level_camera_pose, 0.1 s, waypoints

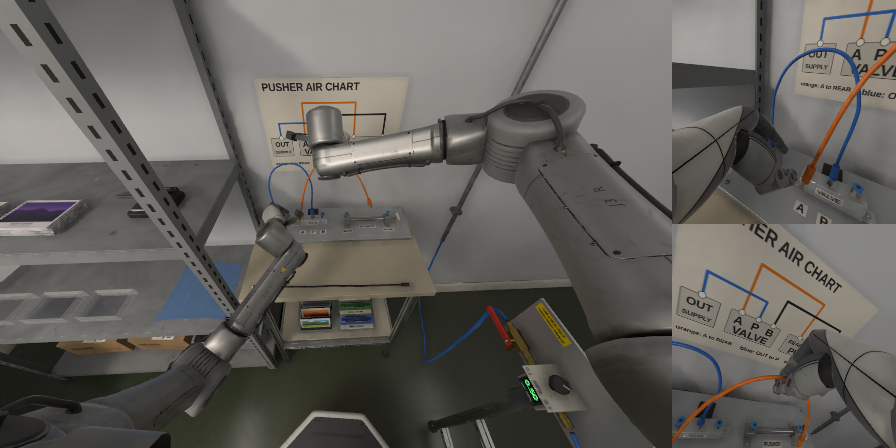R -11 353 639, -2 96 28, 30 -26 92, 0, tips 18 45 135, 19 56 136, 7 48 68, -11 47 60. L -169 548 606, 32 70 64, 73 25 -64, 15, tips 15 -29 134, 17 -72 136, 7 -47 80, -11 -43 71. Base. Head 3 44. Camera 669, 0 70 72, 100 0 0
R497588410498596528530474592000t500500500i500500500m500500500r500500500 L458637402532570564573525436015t500500500i500500500m500500500r500500500 B500500500 E500500

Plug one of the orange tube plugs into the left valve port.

R497588411498596528530474592000t502515495i501485494m500500501 L458638403533570564574523437015t501500500r500500501 B501500500 E497496
